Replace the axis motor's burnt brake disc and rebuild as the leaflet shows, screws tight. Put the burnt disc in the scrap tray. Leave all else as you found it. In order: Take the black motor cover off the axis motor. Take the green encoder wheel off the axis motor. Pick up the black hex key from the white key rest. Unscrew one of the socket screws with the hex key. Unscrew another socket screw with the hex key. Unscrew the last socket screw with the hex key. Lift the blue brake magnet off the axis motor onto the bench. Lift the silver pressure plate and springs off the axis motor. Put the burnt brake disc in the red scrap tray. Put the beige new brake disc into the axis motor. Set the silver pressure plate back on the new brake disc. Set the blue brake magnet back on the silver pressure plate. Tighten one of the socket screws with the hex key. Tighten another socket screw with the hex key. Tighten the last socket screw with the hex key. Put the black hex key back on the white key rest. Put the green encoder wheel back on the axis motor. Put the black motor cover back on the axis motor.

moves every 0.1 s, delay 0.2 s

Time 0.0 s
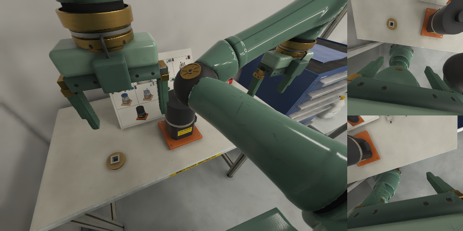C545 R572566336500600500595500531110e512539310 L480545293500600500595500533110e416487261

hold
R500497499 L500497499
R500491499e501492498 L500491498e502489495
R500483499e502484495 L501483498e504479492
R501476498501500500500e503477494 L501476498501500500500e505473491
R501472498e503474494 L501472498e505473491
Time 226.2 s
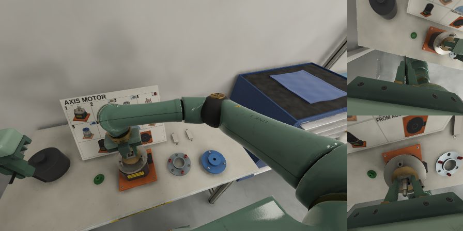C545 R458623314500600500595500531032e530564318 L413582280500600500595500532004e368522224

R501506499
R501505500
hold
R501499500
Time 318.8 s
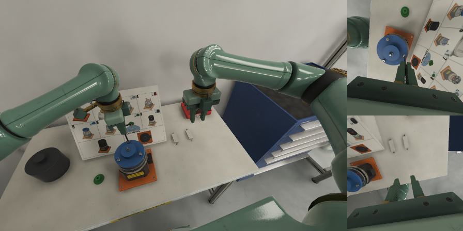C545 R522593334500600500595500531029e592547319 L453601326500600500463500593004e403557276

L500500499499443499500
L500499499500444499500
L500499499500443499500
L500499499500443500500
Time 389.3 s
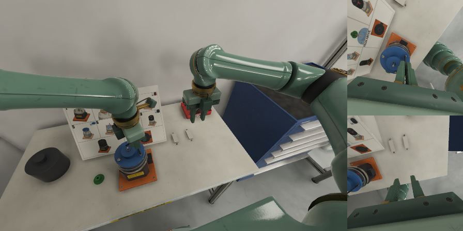C545 R522593334500600500595500531029e592547319 L467602312499600500551500414004e408525280

L500500500501528500500
L500500500501528500500
L500500500501528500500
L500499500500528500500
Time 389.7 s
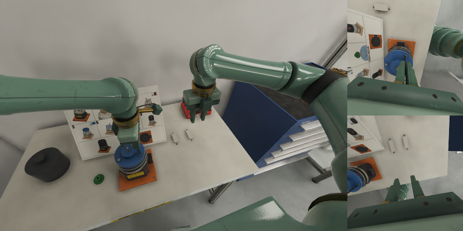C545 R522593334500600500595500531029e592547319 L467602312499600500507500400004e406529280

L500499500500528500500
L500499500500528500500
L500500500501528500500
L500500500501528500500
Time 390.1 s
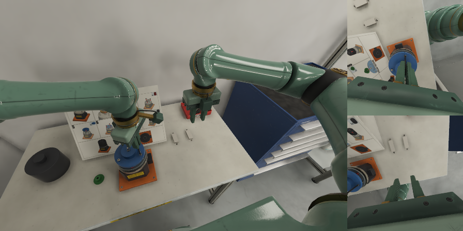C545 R522593334500600500595500531029e592547319 L467602312500600499467499406004e405533279

L500500500501527500500
L500500500500528500500
L500499500500528500500
L500499500501528500500
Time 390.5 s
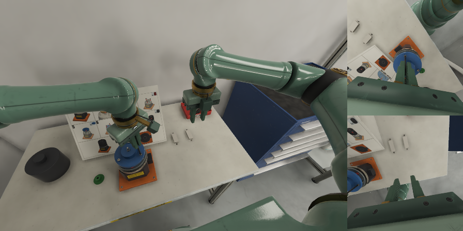C545 R522593334500600500595500531029e592547319 L467602312500600500432500426004e405537279

L500499500501528500500
L500500500501528500500
L500500500501528500500
L500500500501528500500
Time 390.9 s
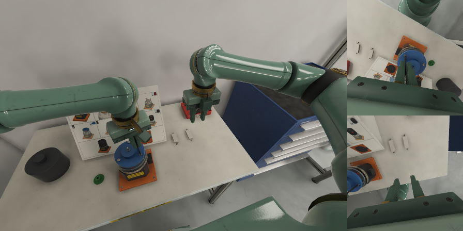C545 R522593334500600500595500531029e592547319 L467602312500600500409500459004e404541279

L500499500500528500500
L500499500500528500500
L500500500501528500500
L500500500501528500500
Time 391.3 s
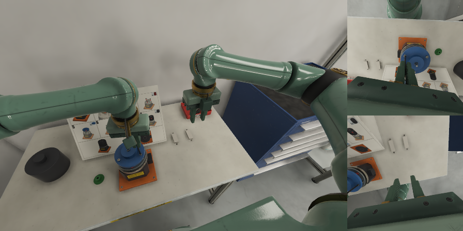C545 R522593334500600500595500531029e592547319 L467602312500600500400500499004e404544279

L500500500501528500500
L500500500500527501500
L500500500500527501500
L500500500501528500500
